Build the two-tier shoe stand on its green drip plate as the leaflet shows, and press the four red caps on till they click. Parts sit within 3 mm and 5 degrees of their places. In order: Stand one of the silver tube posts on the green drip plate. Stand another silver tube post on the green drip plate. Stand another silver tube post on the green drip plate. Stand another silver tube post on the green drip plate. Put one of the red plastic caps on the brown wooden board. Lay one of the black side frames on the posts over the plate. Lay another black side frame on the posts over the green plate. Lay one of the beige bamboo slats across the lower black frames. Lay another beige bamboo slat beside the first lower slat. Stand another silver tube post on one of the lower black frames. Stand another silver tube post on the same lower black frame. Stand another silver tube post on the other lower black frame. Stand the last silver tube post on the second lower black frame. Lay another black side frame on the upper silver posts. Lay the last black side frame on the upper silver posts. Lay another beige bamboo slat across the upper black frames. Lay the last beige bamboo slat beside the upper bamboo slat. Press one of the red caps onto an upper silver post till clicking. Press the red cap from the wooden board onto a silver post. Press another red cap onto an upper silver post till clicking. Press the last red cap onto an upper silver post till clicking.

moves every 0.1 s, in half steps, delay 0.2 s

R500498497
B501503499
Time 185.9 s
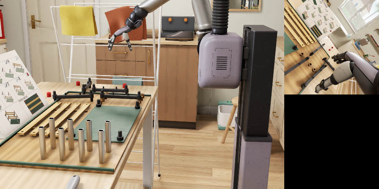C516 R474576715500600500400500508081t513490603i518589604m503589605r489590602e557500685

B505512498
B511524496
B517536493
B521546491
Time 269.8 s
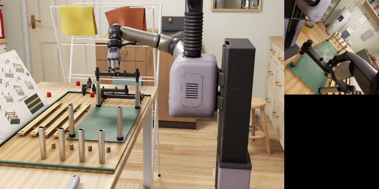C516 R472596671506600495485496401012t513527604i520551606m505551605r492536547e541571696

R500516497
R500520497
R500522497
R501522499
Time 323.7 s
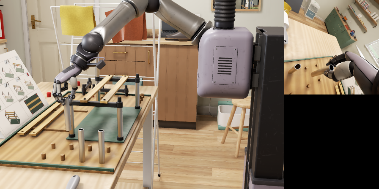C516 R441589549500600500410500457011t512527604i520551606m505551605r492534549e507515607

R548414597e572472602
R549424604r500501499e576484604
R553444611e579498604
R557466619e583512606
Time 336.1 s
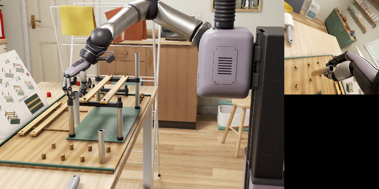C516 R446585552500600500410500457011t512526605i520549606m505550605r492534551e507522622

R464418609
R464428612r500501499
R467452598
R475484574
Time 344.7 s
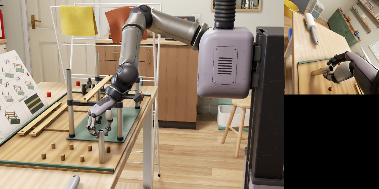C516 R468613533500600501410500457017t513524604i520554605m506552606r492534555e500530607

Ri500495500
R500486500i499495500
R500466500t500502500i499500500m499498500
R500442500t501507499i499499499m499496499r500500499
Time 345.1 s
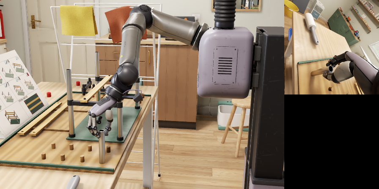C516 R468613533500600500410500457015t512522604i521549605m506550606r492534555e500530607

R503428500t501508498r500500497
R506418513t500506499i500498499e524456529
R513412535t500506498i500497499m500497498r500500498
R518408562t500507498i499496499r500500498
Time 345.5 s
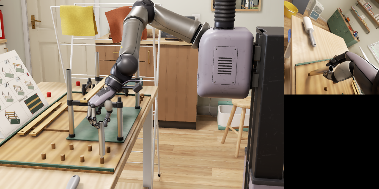C516 R468604533500600500410500457013t513524604i520550605m505549606r492534553e502525608

R524410583r500500498
R530412595t500508498m500496498r500500498
R531412599t500509498i499495498r500500498e577468606
R529412600t500510498m500495498r500500498e583480606
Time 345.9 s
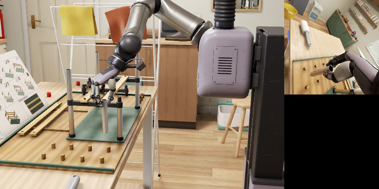C516 R470589543499600500410500457012t513525604i520549605m505549605r492534551e509516619

R529412600r500501498e586494603
R529416600e589502598
R529424600e589514592
R527448589e577522576
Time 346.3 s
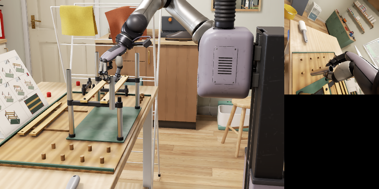C516 R475574560499600500410499457012t512525604i520549605m505549605r492534548e522512636

R520482566r500501499e553526555
R512506540e530522533
hold
hold
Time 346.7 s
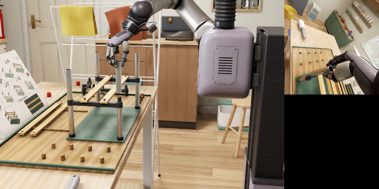C516 R480566575499600500410499457012t512525604i520549605m505549605r492535547e536515650

hold
hold
hold
hold
hold
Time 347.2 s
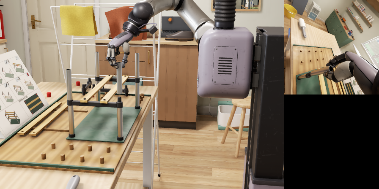C516 R480568576500600500410500457012t512525604i520549605m505549605r492536547e537516652

hold
R500500497501500501500
R499500496
hold
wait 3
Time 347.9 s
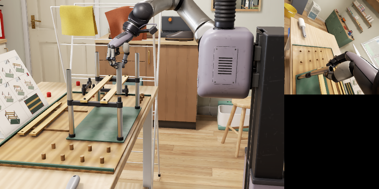C516 R480568576499600501410500457012t512525604i520549605m505549605r492536547e537516652

R500504497501500499500
R500508497503500497500
R499516496
R499520496
R500524497
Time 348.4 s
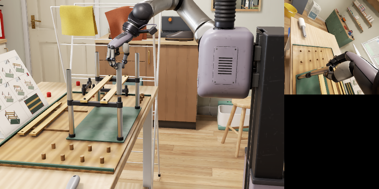C516 R480568576500600501410500457012t512525604i520549605m505549605r492536547e537516651

R501524499
R501526499
R500524497
R500518497
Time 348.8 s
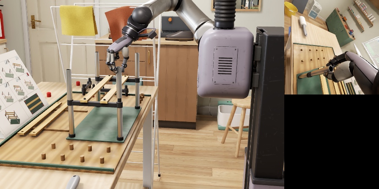C516 R480572576500600502410501457012t512525604i520549605m505549605r492536547e536517651

hold
hold
hold
hold
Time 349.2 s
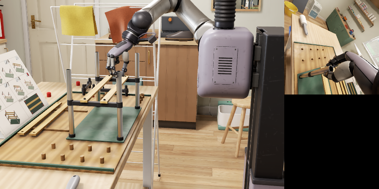C516 R480575576500600502410501457012t512525604i520549605m505549605r492536547e535517651

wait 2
Rt500505498i500498499m500498499
R500498497t500501500i500499500m500499500
Rt500499500i500502500m500502500
R500492497t500497500i500503500m500503500
R500474497t500496500i500504500m500504500
R500454497t500494500i500507500m500508500r500499502
R500444497t501498500i500506500r500499504e511490501
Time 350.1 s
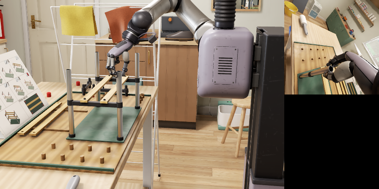C516 R480575576500600502410501457017t512522604i520551605m505552605r492536547e535517651

R500446497i500505500r500498505
R500462497r500499505
R500480497r500500504
Rr500500503
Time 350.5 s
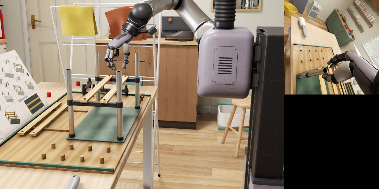C516 R480567576500600502410501457027t512519604i520558605m505559605r492534551e537515651

hold
hold
B501497500
B505490500
B511479500
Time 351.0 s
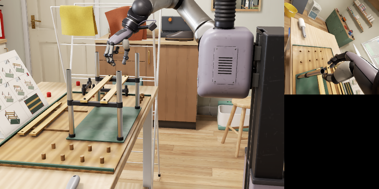C516 R480565576500600502410501457027t513519604i520559605m505559605r492534555e537515651

R497500506500500500500 B517468500
B522458500
B526449500
B529443500
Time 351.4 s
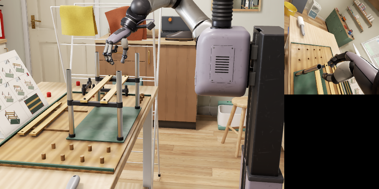C516 R477565585500600503410501457027t513519604i520559605m505559605r492534555e533515664

B531440499
B532440499
R500500497 B531441500
B529444500
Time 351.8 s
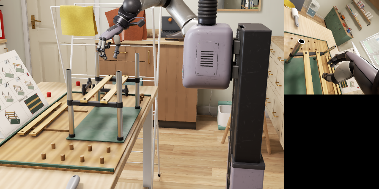C516 R469565608500600502410501457027t513519604i520559605m505559605r492534555e527515683

B526449500
B522457500
B517467500
B512478500
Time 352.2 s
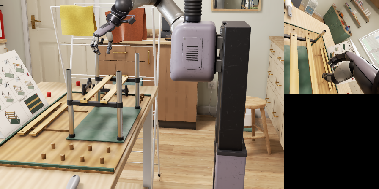C516 R461565633500600502410501457027t513519604i520559605m505559605r492534555e519515707

B506489500
hold
hold
hold
